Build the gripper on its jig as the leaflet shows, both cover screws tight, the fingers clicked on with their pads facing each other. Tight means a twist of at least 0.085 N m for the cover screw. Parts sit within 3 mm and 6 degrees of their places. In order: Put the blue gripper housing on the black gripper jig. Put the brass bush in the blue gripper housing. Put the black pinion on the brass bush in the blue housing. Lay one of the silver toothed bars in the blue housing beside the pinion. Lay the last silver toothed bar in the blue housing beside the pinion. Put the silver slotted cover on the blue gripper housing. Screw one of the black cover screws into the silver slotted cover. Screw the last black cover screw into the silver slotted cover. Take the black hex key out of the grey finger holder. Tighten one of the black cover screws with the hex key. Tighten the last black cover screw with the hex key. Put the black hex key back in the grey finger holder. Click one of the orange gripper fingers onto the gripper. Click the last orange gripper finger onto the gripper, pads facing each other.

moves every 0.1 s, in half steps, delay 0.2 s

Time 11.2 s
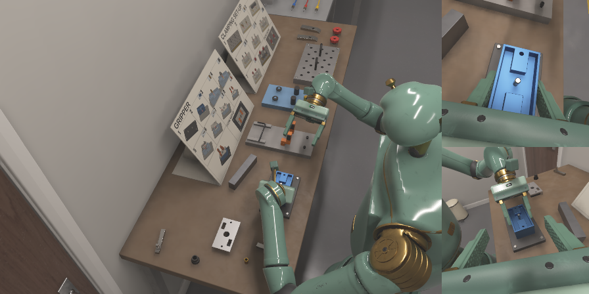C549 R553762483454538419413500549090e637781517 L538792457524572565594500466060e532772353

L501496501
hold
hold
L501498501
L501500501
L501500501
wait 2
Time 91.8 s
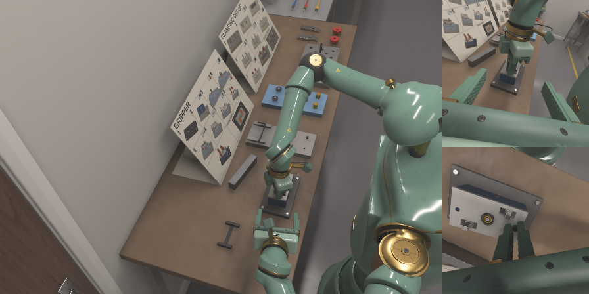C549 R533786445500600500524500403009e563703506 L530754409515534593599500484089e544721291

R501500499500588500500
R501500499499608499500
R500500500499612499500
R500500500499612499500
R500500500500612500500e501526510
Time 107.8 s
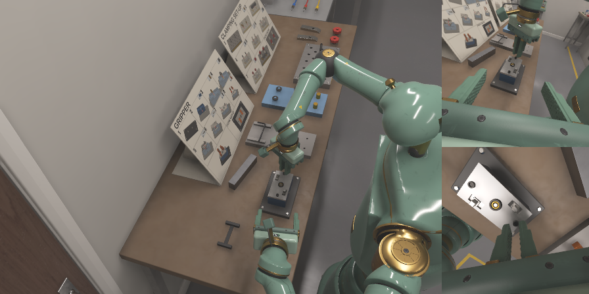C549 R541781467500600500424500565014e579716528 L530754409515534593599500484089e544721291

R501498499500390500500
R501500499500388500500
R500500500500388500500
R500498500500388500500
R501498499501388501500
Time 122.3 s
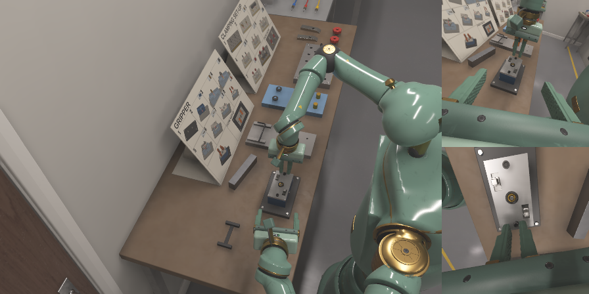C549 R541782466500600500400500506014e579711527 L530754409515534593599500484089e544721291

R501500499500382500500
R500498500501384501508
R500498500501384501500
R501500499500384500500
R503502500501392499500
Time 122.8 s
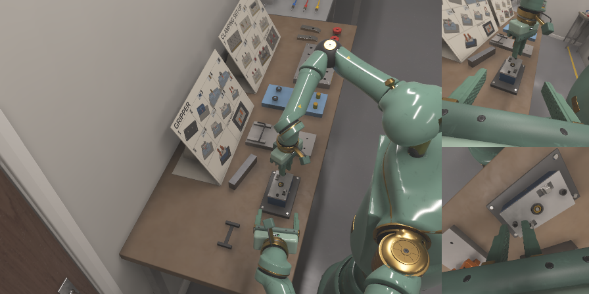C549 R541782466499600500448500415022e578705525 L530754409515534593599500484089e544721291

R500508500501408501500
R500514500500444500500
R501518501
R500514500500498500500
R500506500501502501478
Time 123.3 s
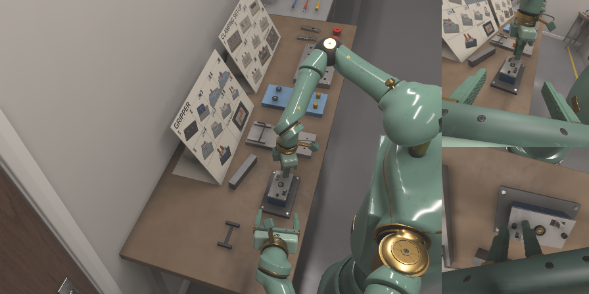C549 R541785466501600500512500401022e577704524 L530754409515534593599500484089e544721291

hold
R501500499500500500500
R501500499
R501500499500508500500
R501500499500546500500
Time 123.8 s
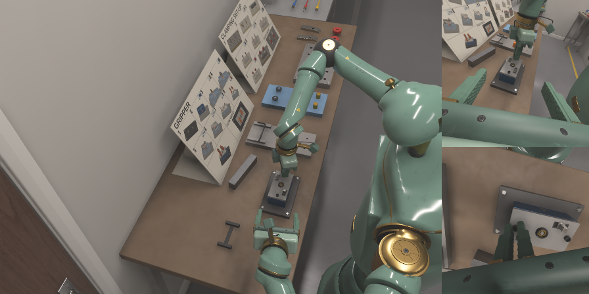C549 R541785467500600500511500401008e577704524 L530754409515534593599500484089e544721291

R501500499499588499500
R501500499497608500500
R501500499497612500500
R501500499499612499500
R501500499499612499500
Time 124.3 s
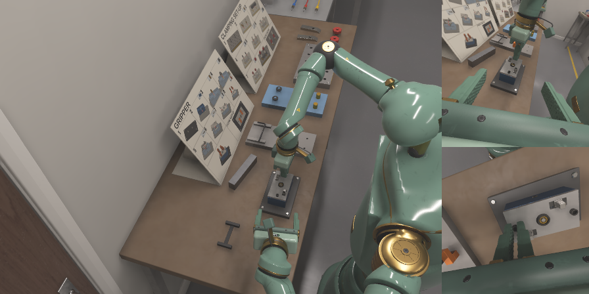C549 R541785466500600500441500420008e577708525 L530754409515534593599500484089e544721291

R501500499500612500500
R503500500500612500500
R501500501499610501500
R501500501499612501500
R501500501499614499500
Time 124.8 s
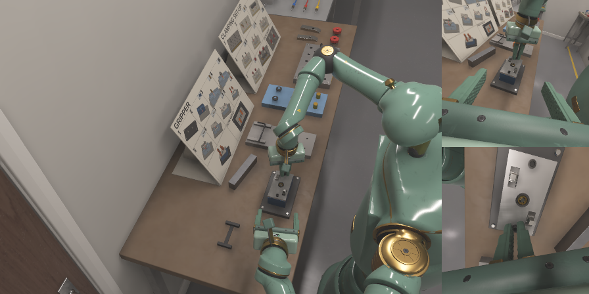C549 R541785466500600500401500510008e578714527 L530754409515534593599500484089e544721291

R503500500499612499500
R503500500500612500500
R503500500500612500500
R503500500499612499500
R503500500499612499500
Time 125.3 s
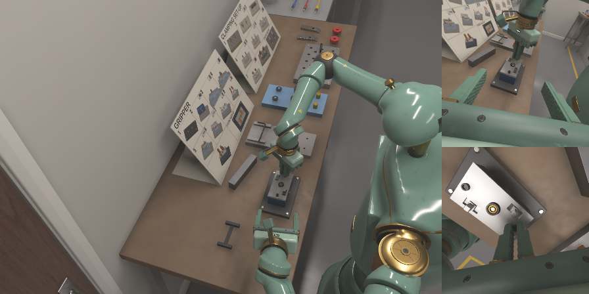C549 R541785466500600500460500591008e579721528 L530754409515534593599500484089e544721291

R503500500499612499500
R503500500500612500500
R503500500500612500500
R503500500499612499500
R503500500499610499500e506540497
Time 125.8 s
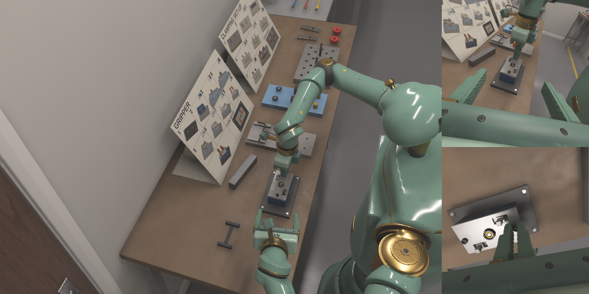C549 R541786466500600501559500581008e580729528 L530754409515534593599500484089e544721291

R503500500499612499500
R503500500499612499500
R501500501499612499500
R501502501500612500500
R501502501500612500500
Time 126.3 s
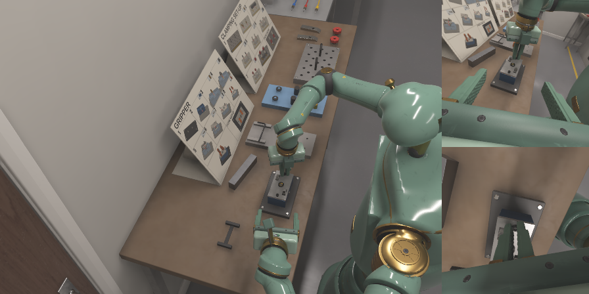C549 R541786466500600500600500490008e581738527 L530754409515534593599500484089e544721291

R501502501500612500500
R501502501499604499500
R501502501499564499500
R501502501500524500500
hold
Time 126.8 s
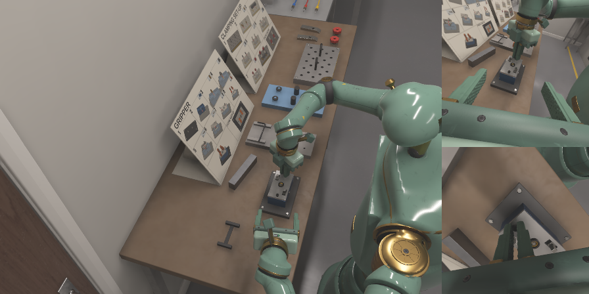C549 R541786466500600500554500416008e582746524 L530754409515534593599500484089e544721291

hold
R501502501500498500515
R501502501500498500506
hold
R500498500
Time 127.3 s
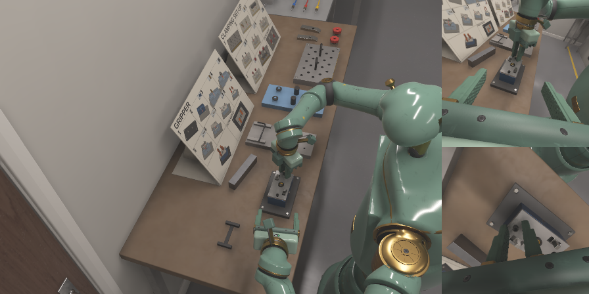C549 R541786466500600500552500415014e582746524 L530754409515534593599500484089e544721291

R500494500
R501480499
R500462500
R497444508499496501500
R496434521499492501540
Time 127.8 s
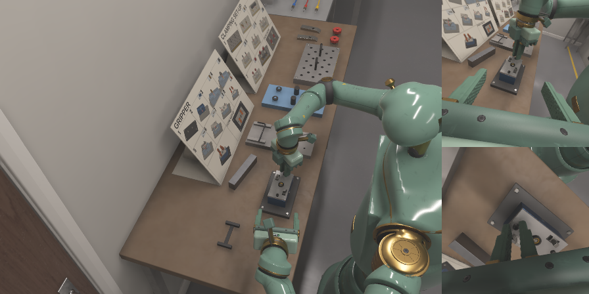C549 R541782466500600500552500415014e581744525 L530754409515534593599500484089e544721291

R488434545499486504540
R480442568497478506540
R474466585496470504526
R471484593494466506500
R470494597494466506500
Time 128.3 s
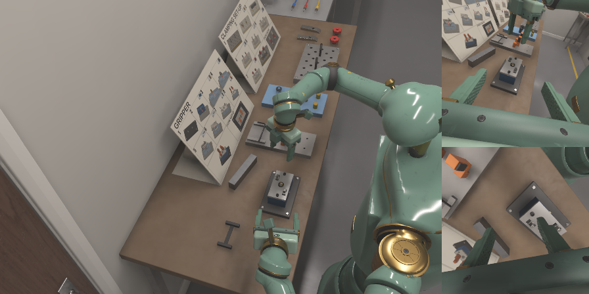C549 R537767480497600497566500425080e587732532 L530754409515534593599500484089e544721291

R471498596496466507500
R471502596494466508500
R471506593493466507500
R473524586493466504500
R477540576496470504500
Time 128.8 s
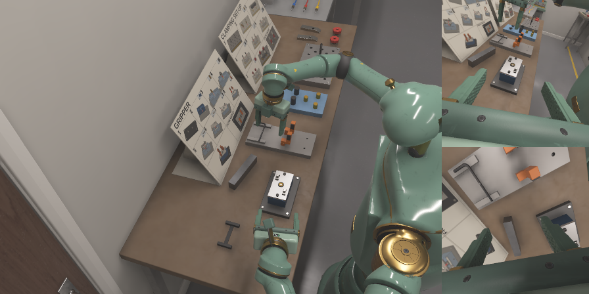C549 R529767506494599488586499450080e598729539 L530754409515534593599500484089e544721291

R483554554497478503500
R491556531499488501500
R497546514500494503500
R499532504500496503500
R499518501
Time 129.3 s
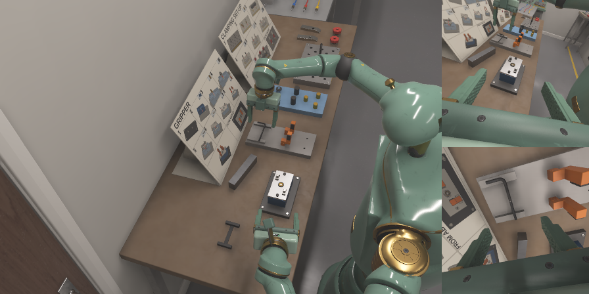C549 R525780519494598483594500466080e600733539 L530754409515534593599500484089e544721291

R500512500
hold
hold
hold
R503518500500500500460
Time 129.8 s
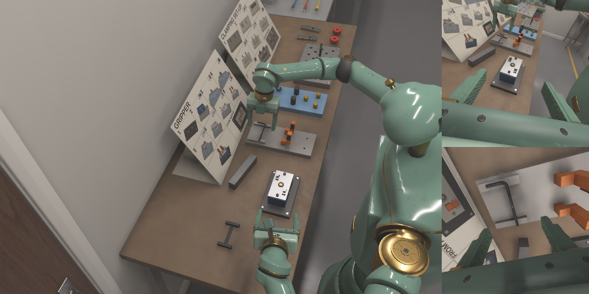C549 R525783519494598483594500467080e600735539 L530754409515534593599500484089e544721291

R501534501500500500460
R501540501501500499462
R500538500
R501532499500500500500
R500524500
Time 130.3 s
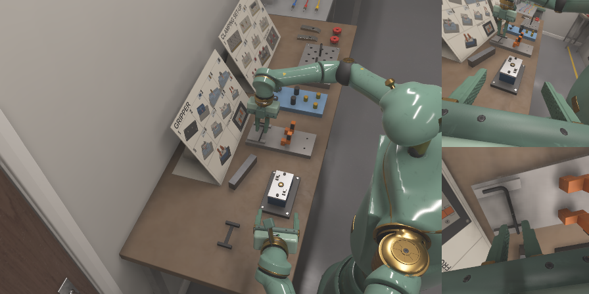C549 R525791520495599484594500467022e600738538 L530754409515534593599500484089e544721291

R500516500
R500510500
hold
hold
hold
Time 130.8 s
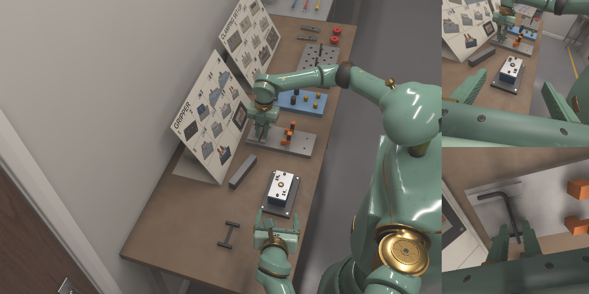C549 R525795519494598484594500467022e600740538 L530754409515534593599500484089e544721291

L500500500
L496500501497504500500
L487502507493508501500
L479506513487510501500
R500500500 L469506517482514501500e456498538
L457504522477516500500e446500551
L446502528472514500500e439496563
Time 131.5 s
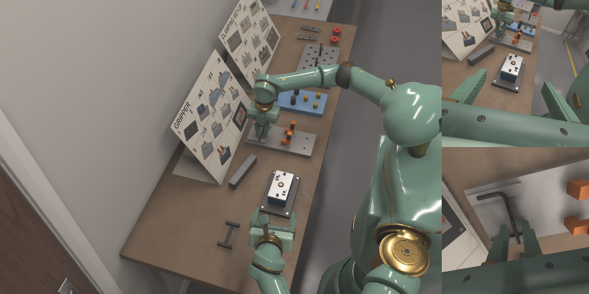C549 R525795519494599484594500467022e600740538 L526755411521540589597499478089e538720296

L438496534466512500500e435492576
L433488538460506497500e436490586
L432478545458498494500e437492599
L432466551456492493500e443490610
L440458553458484488500e453490614
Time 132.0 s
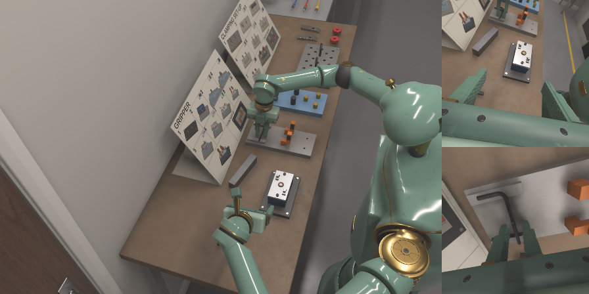C549 R525795519494599484594500467022e600740538 L510754420531564570594489469089e521718318

L453450555458476483500e463488619
L470450555461472477500e472490620
L487450555461468471500e482490622
L504452552463466469500e494492610
L520456548468468467500e501494600
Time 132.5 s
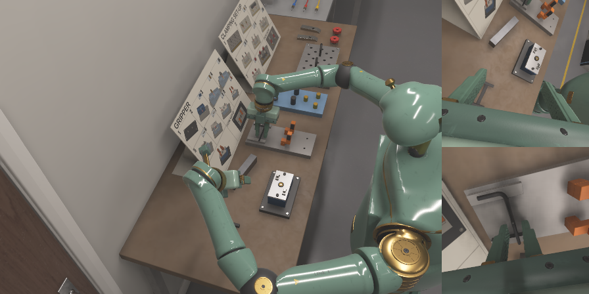C549 R525795519494599484594500467022e600740538 L497742434534581548593465495089e512716350

L528462543469472466500e508494591
L532470538473476467500e511496579
L531474531478480472500e512496561
L527480521483486477500e511500545
L518488513489490486500
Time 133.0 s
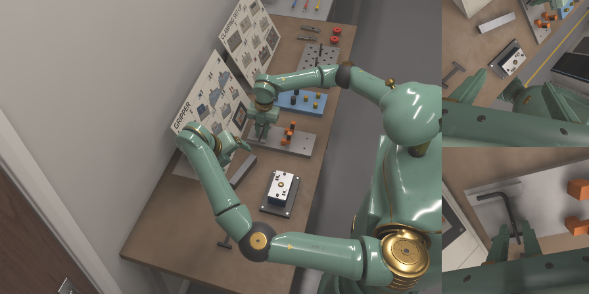C549 R525795520494599484594500467022e600740538 L503732446548581534575442531089e514714372

L510494507
hold
L501498499500500500500
hold
L500500500
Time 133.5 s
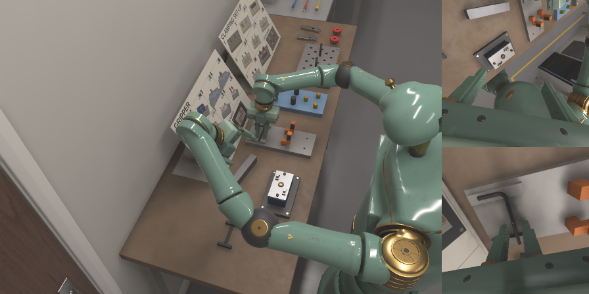C549 R525795519494598484594500467022e600740538 L506730448554578531567438540089e515714376

R501500499500500500479 L500500500500500500460
L501500499500500500460
L501498499500500500460
L501498499500500500489
hold
hold
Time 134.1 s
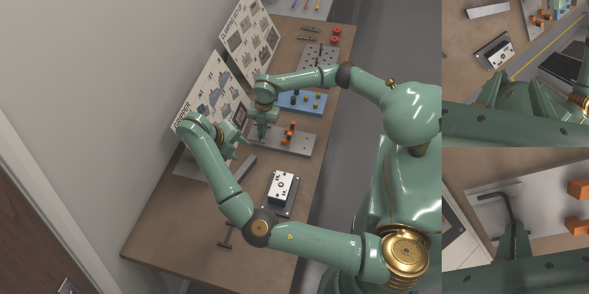C549 R525795519494599484594500467005e600740538 L506730448554578531567438540040e515714376

R500488500 L500500500
R500468500
R503446494503492500500
R504428484509478497500
R500424475514460497500
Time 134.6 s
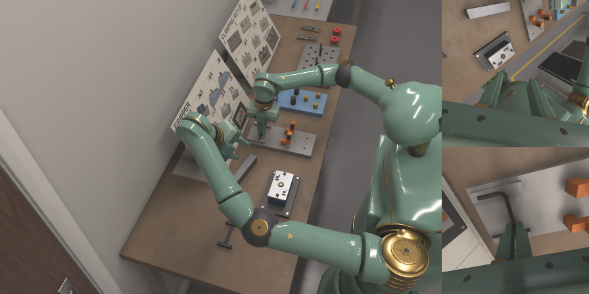C549 R525791519494599484594500467005e600737538 L506730449554578531567438540040e515714376

R489434466520444497500
R478454460524434499500
R469472460527432502500
R466484460527432504500
R465492459523434509500
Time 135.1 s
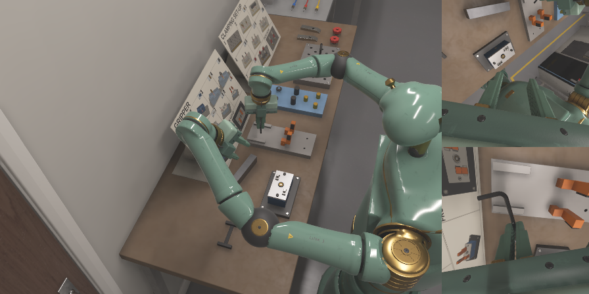C549 R522775512500600499599500513005e589725535 L506730448554578531567438540040e515714376

R468494456523434511500
R475492455521434516500
R483488449518432518500
R492484446517434520500
R500482441515434521500
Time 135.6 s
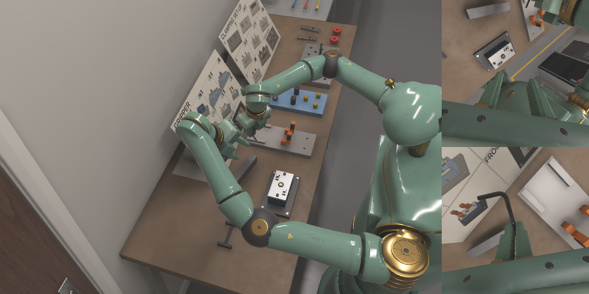C549 R513773500484597517572500569005e583721531 L506730448554578531567438540040e515714376

R507480436511432523500
R515478432507432524500
R520476429504432524500
R526474427501432524500
R530474425498434524500
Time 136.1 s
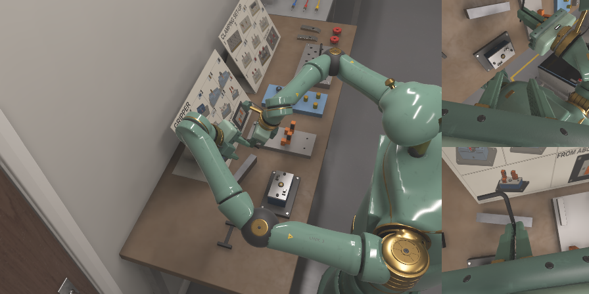C549 R514768483455589508517499599005e587721534 L506730448554578531567438540040e515714376

R530474428496438524500 L507508501
R526476435494444520500 L517522509
R520482449493456516500 L525534514
R514488466493470510500 L528542517
R510492479494482506500 L525538514
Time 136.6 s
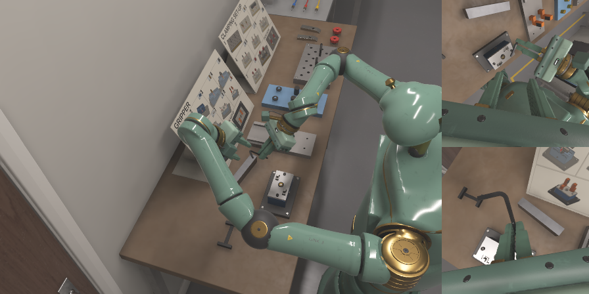C549 R521761465442578477461498592005e594725538 L508733450554578531567438540040e514718376

R507494487497488503500 L521528510
R504496493499494501500 L516518507
L510512504
L506508503501502501500
R500500500500500500500
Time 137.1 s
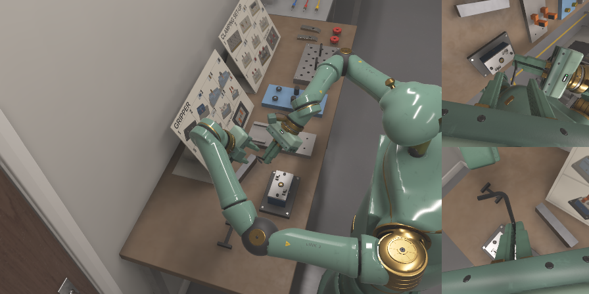C549 R523760460442575467449500586005e596726538 L514741453554578531567438540040e515725376

L500498500500500500500
R501500499
hold
L507508501500500500484
L517522509501502499500
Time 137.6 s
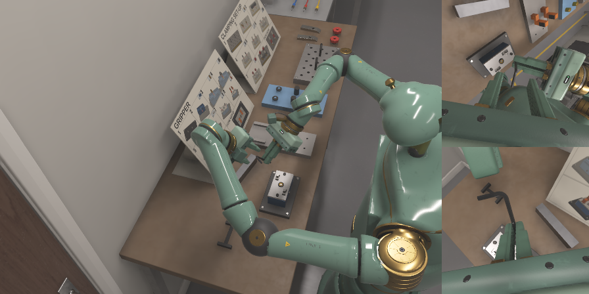C549 R523760460442575467449500586005e596726538 L514742453554578531568438540040e515725376

L521528513
L520526511
L516520507
L513514504
L506508503
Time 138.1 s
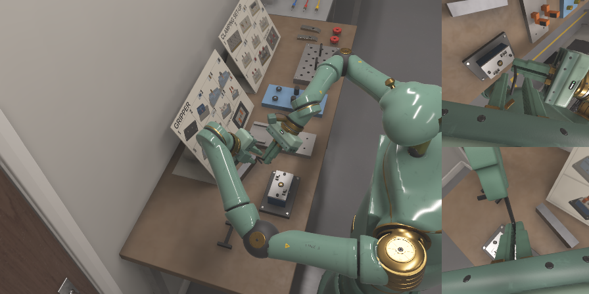C549 R523760460443575467449500586005e596726538 L518748456554578531568437539024e516731377

hold
hold
L503498500500500500476
hold
hold
